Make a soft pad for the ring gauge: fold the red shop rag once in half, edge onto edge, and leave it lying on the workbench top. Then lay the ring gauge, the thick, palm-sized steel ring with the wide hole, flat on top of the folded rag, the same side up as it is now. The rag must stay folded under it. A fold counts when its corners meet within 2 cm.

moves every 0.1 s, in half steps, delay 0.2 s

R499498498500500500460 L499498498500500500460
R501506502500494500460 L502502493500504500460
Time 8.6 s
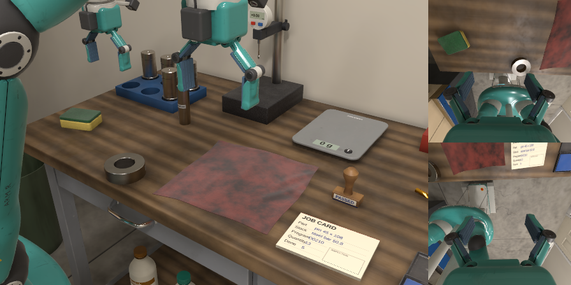C530 R497565382500600500579500439096e448527333 L436587482500600500579500439096e374539447

R505516503503486500460 L508508485500512497460
R509530505504476502460 L514516476500520497500
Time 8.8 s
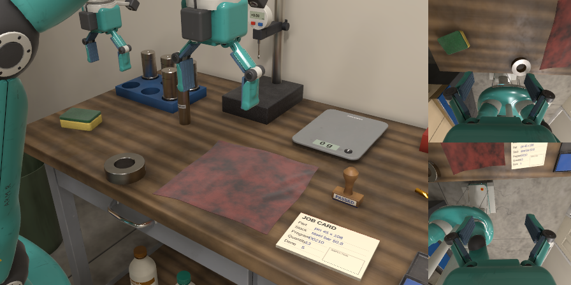C530 R497565382500600500579500439094e448527333 L436587482500600500579500438096e374539447

R512540508506468501460 L517522465502528496460
R513546510506464501460 L521526459501532494460
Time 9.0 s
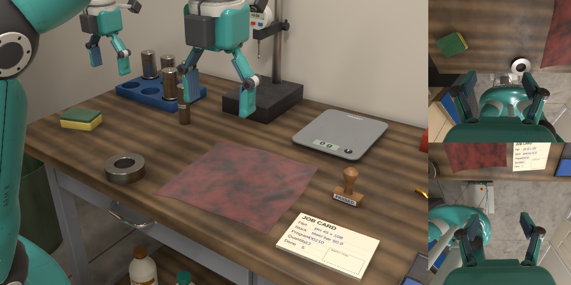C530 R498569383499600501585501447066e448527333 L438589479501600500573499432075e374538446

R515546508504464499473 L521528459501532494463
R513546510504464499500 L522528461501532494500
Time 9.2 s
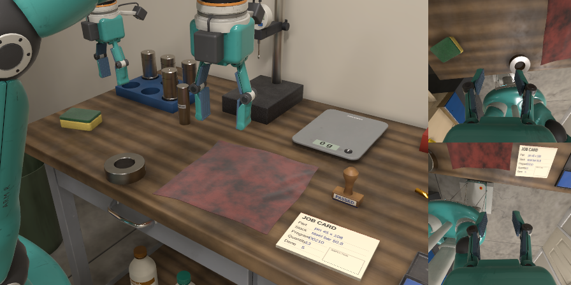C530 R499575384499600503591503460036e449527333 L440592475503600500564498423046e373537444

R513546510506464501500 L522528461501532494500
R515546508506464501500 L519528461501532494500
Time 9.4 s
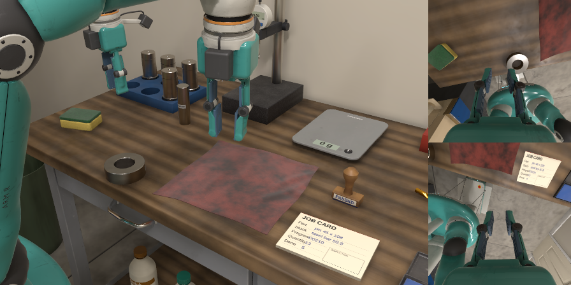C530 R501580386498600505596503473024e450527334 L443596470505600500554497416024e373536443

R513546510506464501500 L521526459501532494500
R513546510506464501500 L521526459501532494500
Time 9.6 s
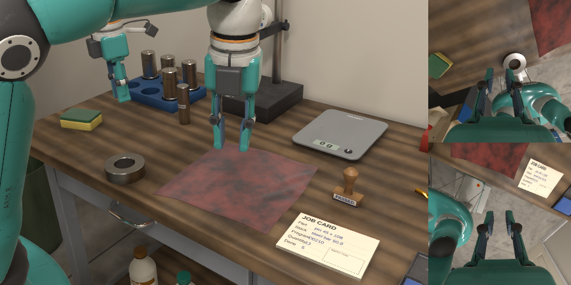C530 R502584386497600506598504483024e450528334 L444598467507600500546497411024e373536442

R513546510506464501500 L521528459501532494500
R512546508506464501500 L521528459501532494500
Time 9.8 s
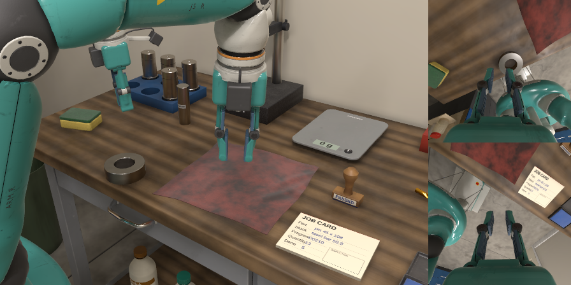C530 R504591388495600508600505501024e453528336 L447603462509600499532496405024e374535440

R512546508506464501500 L519528461501532494500
R513546510506464501500 L521528459501532494500
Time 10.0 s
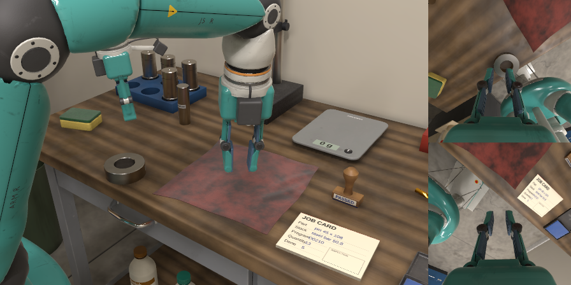C530 R506597389494599509599505515024e455529338 L450606457511599498520496402024e375535439

R513546510506464501500 L522528461501532494500
R515544508504464499500 L520526462501532494500
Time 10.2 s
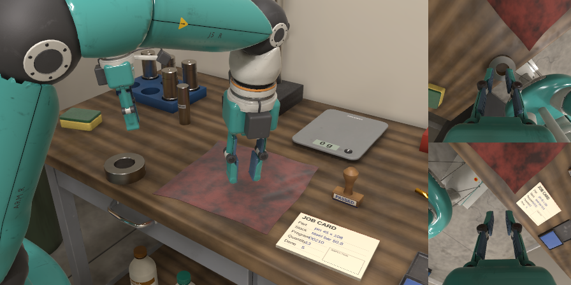C530 R507602390492599510596505529024e458530339 L452609453512599497507496400024e377536438

R515542508504464499500 L519526461502532496500
R512540508506464501500 L517524465502532496500
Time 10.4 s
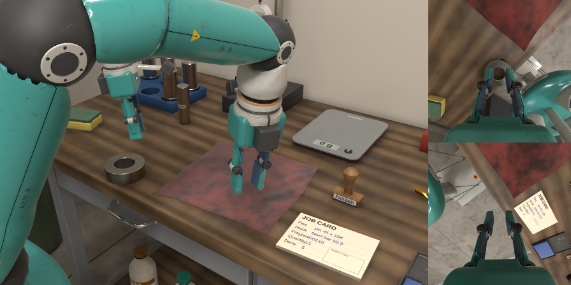C530 R509607391490599511591505542024e460531341 L455613449514599496495496400024e379536437

R512538508506464501500 L517524467501532494500
R515540511506464501500 L517526465501530494500
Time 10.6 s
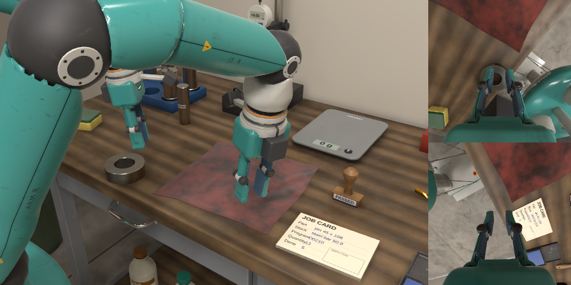C530 R510612392488599511584504554024e463533343 L457616445515599495482497402024e381537436

R519544513506466501500 L519530461501530494500
R523544515506466501500 L521532459499530496500
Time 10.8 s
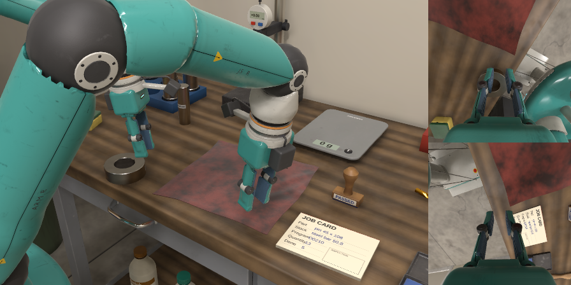C530 R511616393487598511578503563024e465534344 L458618442516599493473498404024e381537436

R527542517506466501500 L519534463499528496500
R524532516504470499500 L514528473502524496500
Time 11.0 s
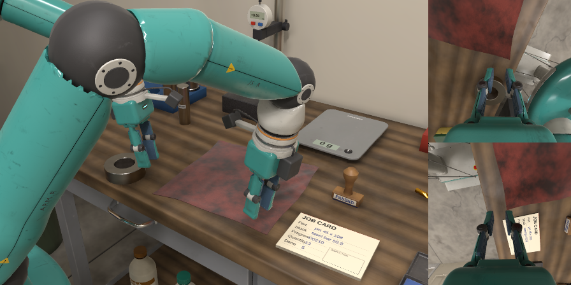C530 R514621395485598512569502573024e469536346 L461622437517598492462499407024e384538435

R516520513503480500500 L509518480500516497500
R508508506502488499500 L503508487500510497500
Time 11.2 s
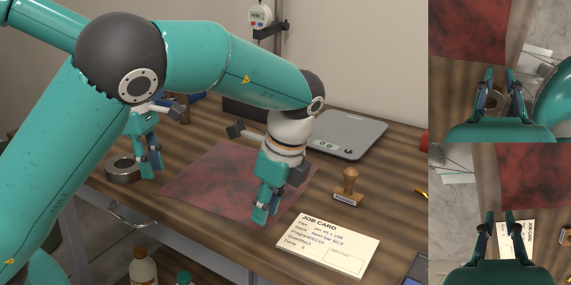C530 R517626397483598511559501581024e473540349 L463626434517598490453499412024e387539434

hold
L500496500500500500500
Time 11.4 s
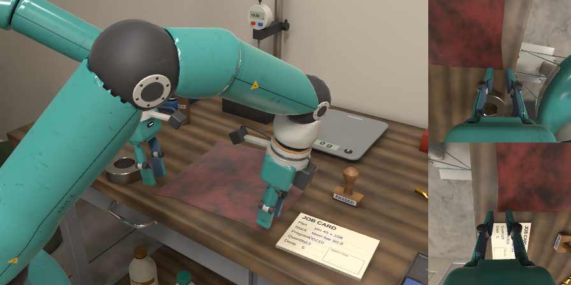C530 R518628398482598511553501585024e476542351 L464628432517598489448500414024e388540434

hold
hold
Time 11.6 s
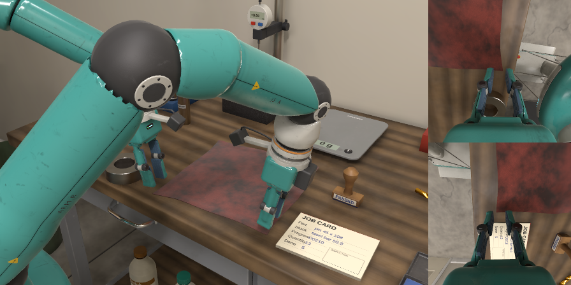C530 R519628398482598511552500585024e476542352 L464628432518598489447500415024e388540434

hold
hold
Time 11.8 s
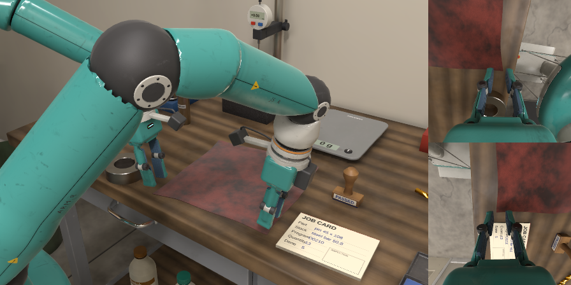C530 R519628398482598511552500585024e476542352 L464628432517598489447500415024e389540434

R499494498 L499496498
hold
R499496498 L499496498
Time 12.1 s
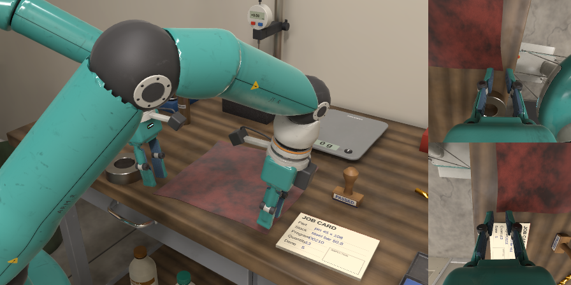C530 R519628398482598511552500585024e476542352 L464628432517598489448500415024e388540434

hold
hold
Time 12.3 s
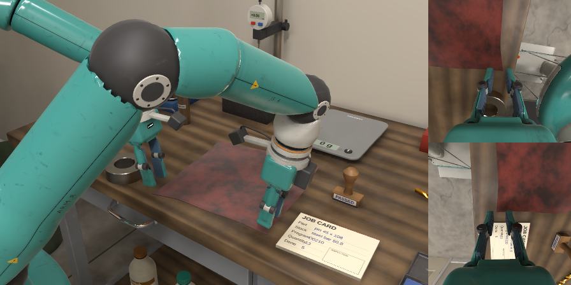C530 R519627398482598511552500585024e476542352 L464628432517598489447500415024e388540434

R491516505 L505514493
R484532508 L509532489
R488534507 L506534492
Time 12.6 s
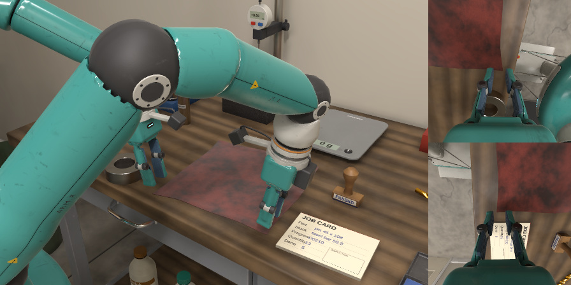C530 R518629398482598511552500585024e476542352 L464629431518598489448500415024e389541433

R494526502 L502524496499500498500
R497512500 L500512497
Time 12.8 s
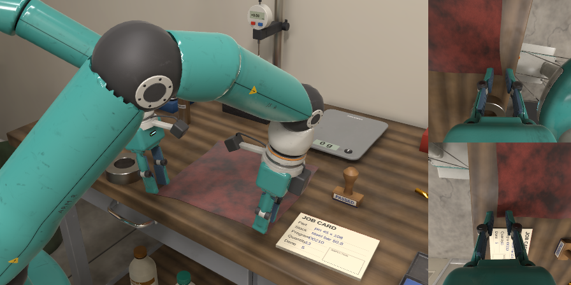C530 R516633399482598511552500585024e477543353 L465633430517598489447500415024e391542433

L499504498
hold
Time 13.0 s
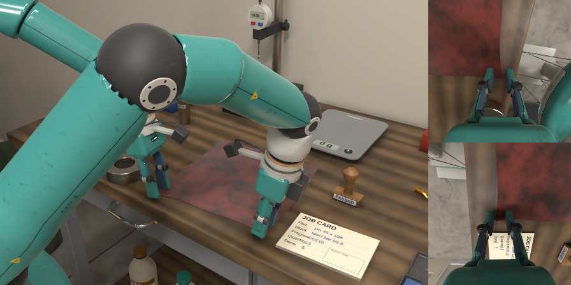C530 R516634400483598511552500585024e477543353 L465634430518598489448500415024e392543434

hold
R503504503500500503476 L503504503498500501476
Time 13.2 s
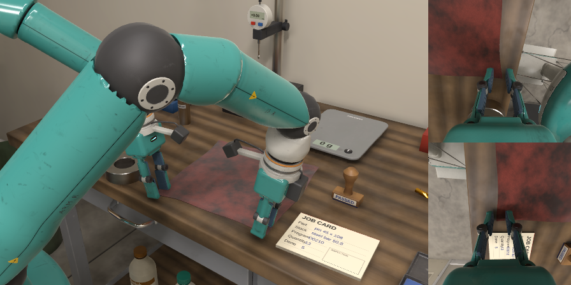C530 R516634400483598511552499585024e477543353 L465634430518598489448500415024e392543434

R506504508 L505504509
R507502512 L507504512
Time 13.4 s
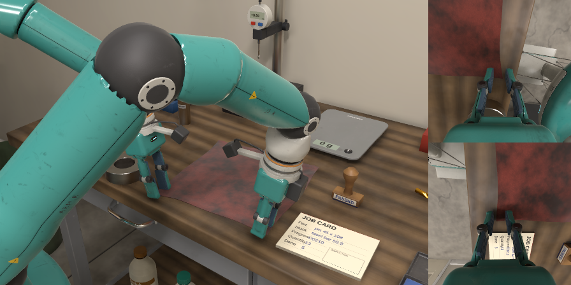C530 R516634400483598511552499585024e477543353 L465634430518598489448500415024e392543434

R506502510 L506504510
R503502503
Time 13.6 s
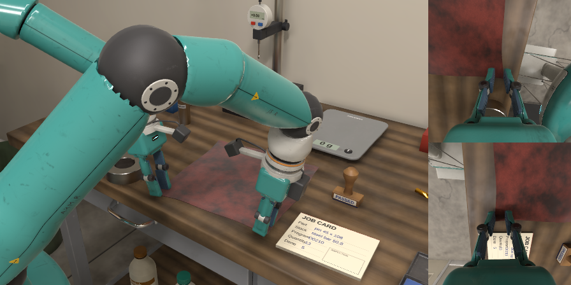C530 R517634401482598511552500585014e478544354 L466634432518598489448500415009e392544434

R500502500
hold
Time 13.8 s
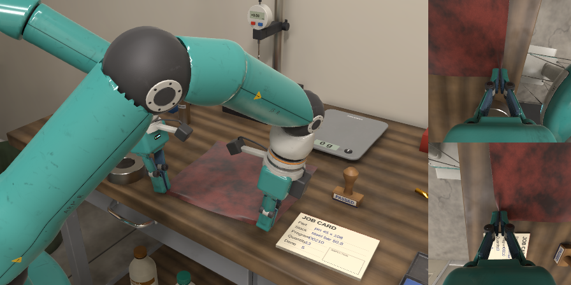C530 R518635402482598511552500585002e478545354 L467634433518598489448500415002e393544435

hold
R494478499499500496500 L496478498503500500500
R490450501499500493500 L493452498506500498500
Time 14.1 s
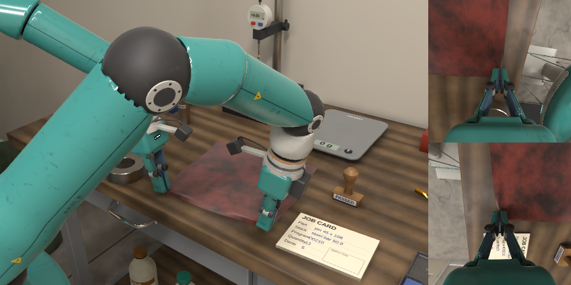C530 R518635402482598511552500585002e479545355 L467634433518598489448500415002e393544435

R487424506499500490500 L490426503507498496500
R485416510501500489500 L486416509510498497500
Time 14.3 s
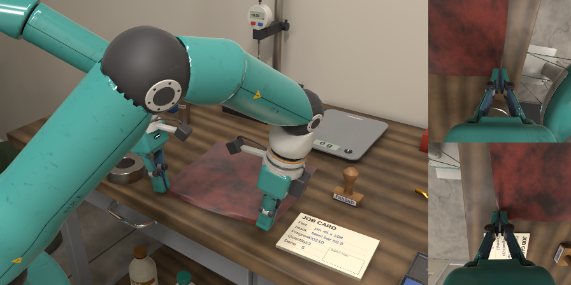C530 R517633402483598511552500585002e477544354 L467633433518598489448501415002e392543434

R490430513499502490500 L492430512509500498500
R495454512499502493500 L496454511504500499500
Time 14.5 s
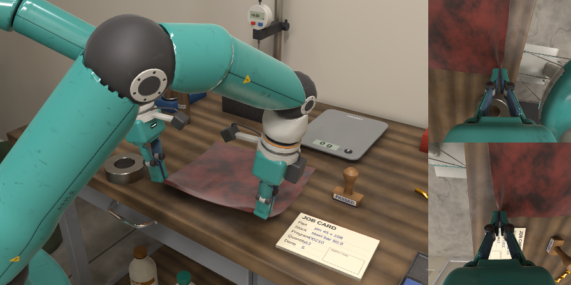C530 R516625402487599511552498585002e473540352 L466625433520598492448504415002e388540433

R498476507 L498476507503500500500
hold
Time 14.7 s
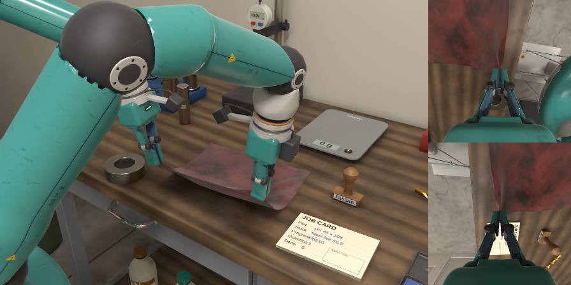C530 R515616404492599511553495585002e469537351 L464616434521598496448508415002e384536432

hold
hold
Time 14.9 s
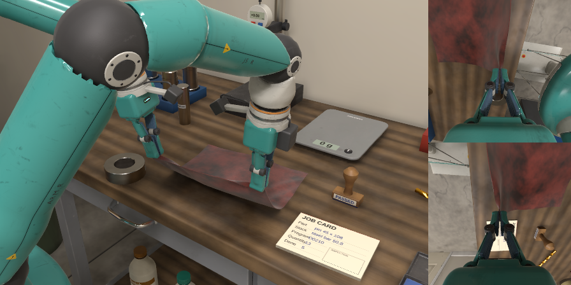C530 R514614405493599511553495585002e468536351 L464614435521598497448508415002e383536431

hold
hold
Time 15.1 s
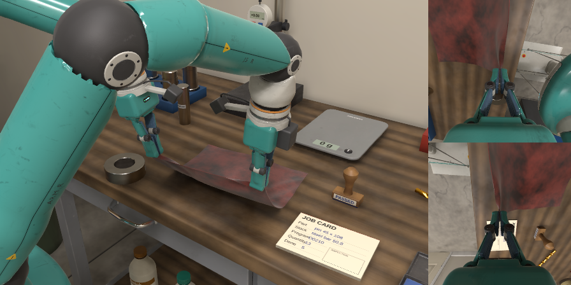C530 R514614405493599511553495585002e468536351 L464615435521598497448508415002e383536431

R513500518500500497500 L513500518502500499500
R525500539499500496500 L526500541503500497500
R538502562498500494500 L541502562505500496500
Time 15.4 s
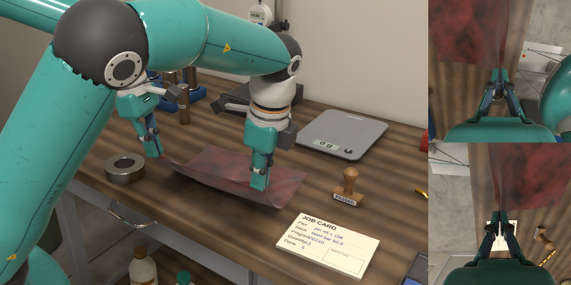C530 R515614405493599511553494585002e469537352 L464615435521598497448509415002e384537432

R546504574499502490500 L550504576506500495500
R548508577499502490500 L551508580509500495500
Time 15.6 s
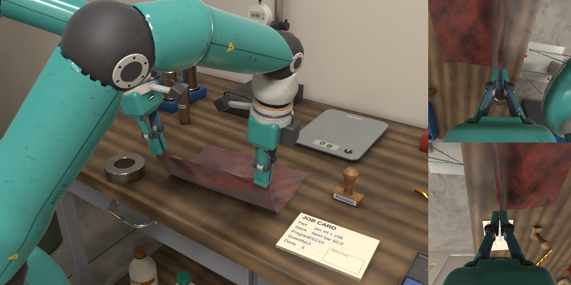C530 R518615411495599510553494585002e472540358 L468615441522598498449510415002e388540434

R550514576499502490500 L550512578509500495500
R547524572501502492500 L547522572507500496500
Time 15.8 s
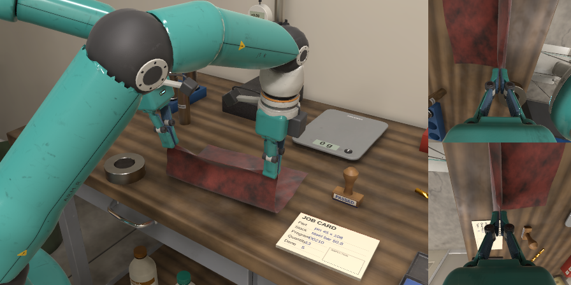C530 R524616419498599510553493584002e476545365 L474616450524597500449513415002e392545437

R542532566501502492500 L545532567505500496500
R538540562501502492500 L541538562505500496500
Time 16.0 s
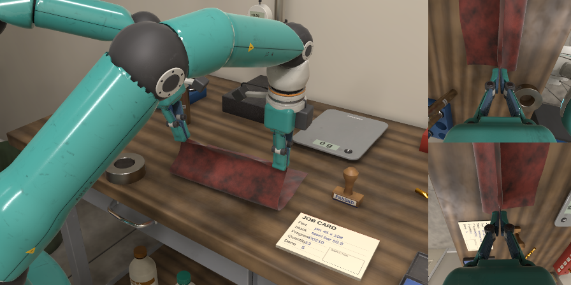C530 R529618428501600509554491584002e479552373 L479618459525597503449516416002e397551440

R536546556 L537542557506500495500
R529542544501500494500 L530538545
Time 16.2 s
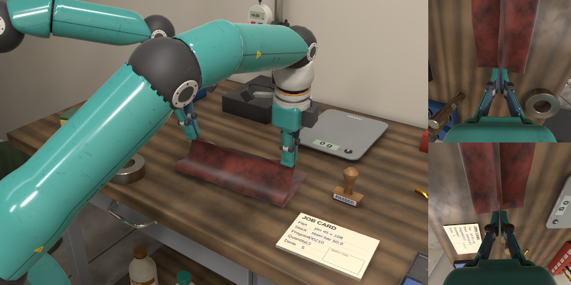C530 R533621433503600509554491584002e481555377 L483621464525597504449517416002e400555442

R521534532 L523532533503502497500
R514524523 L516524523
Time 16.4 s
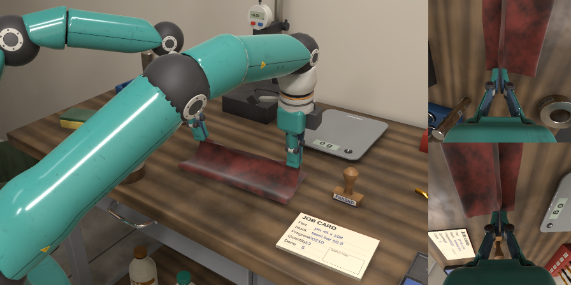C530 R537626440505599509554489583002e483563384 L487626471527596506449519416002e404562444

R509520514 L512518514
R505510506 L505510506
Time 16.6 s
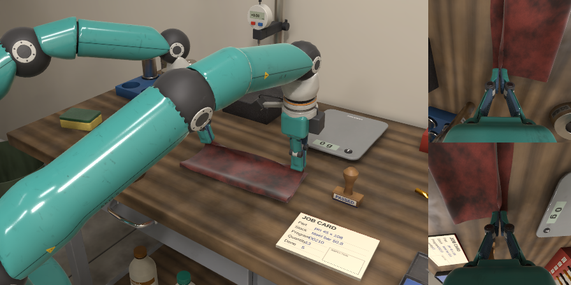C530 R540631444507599509554489584002e484571389 L490630476527596506448520417002e408570446

R501500502502500499500
R499496498
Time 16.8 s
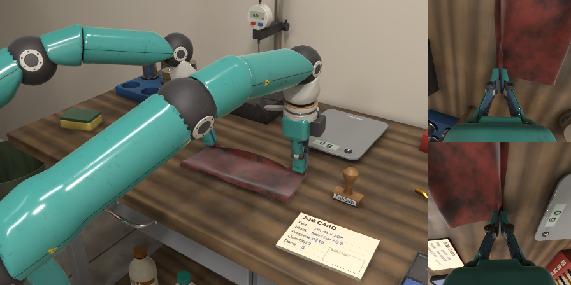C530 R540633446507599509554489584002e485573390 L492632477528596507448521417002e409571446

hold
hold
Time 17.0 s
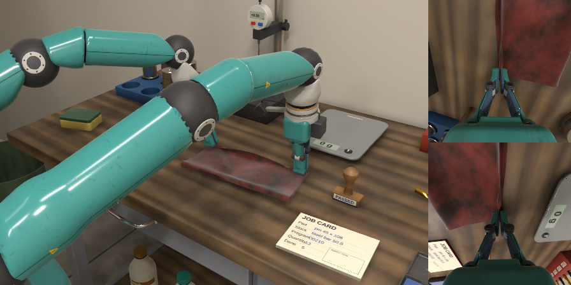C530 R541633446507599510554488583002e485573390 L492633477528596507448521417002e409572446

R500496500500500500540 L499496498501500502528
R499490498500502500540 L497490500
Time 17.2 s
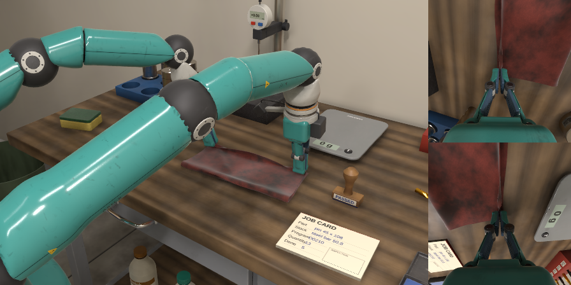C530 R541633446507599510554488583002e485573390 L492633477528596507448521417002e409572446

R495470497501508502540 L493474498
R483452496503516503540 L483454498
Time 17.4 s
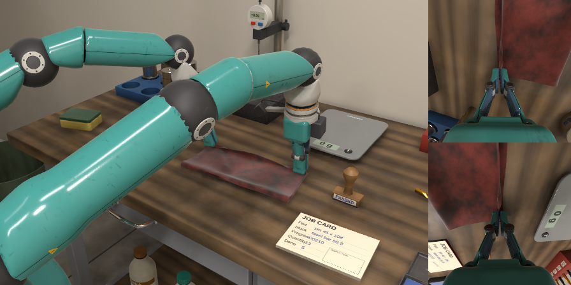C530 R541633446507599510554488583007e485573390 L492632477527596507448521417002e409572446

R453456497503522503540 L457448502
R422470500502528506540 L434454511
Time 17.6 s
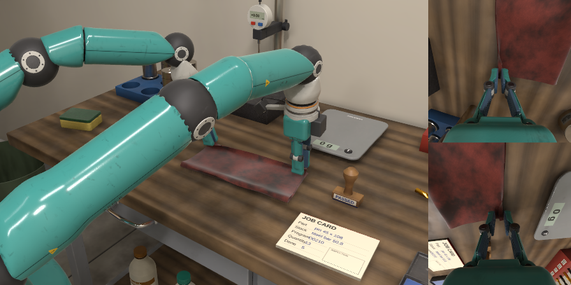C530 R540630446507599510558488581031e484570389 L491629477527596507448521417015e407569446

R403482503502530506540 L417462520
R395490505502528506530 L411468522
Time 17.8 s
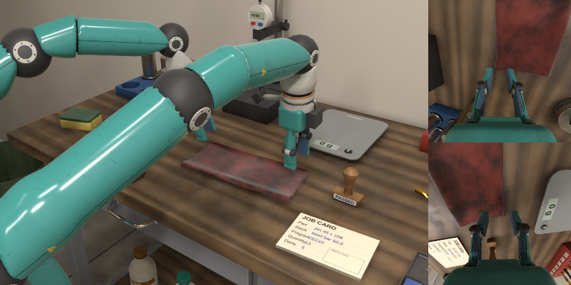C530 R534626446506599510565488575059e480561386 L485624478527596507448521417030e401560447

R392494504504528507500 L409470522
R392494504504530507500 L407472523
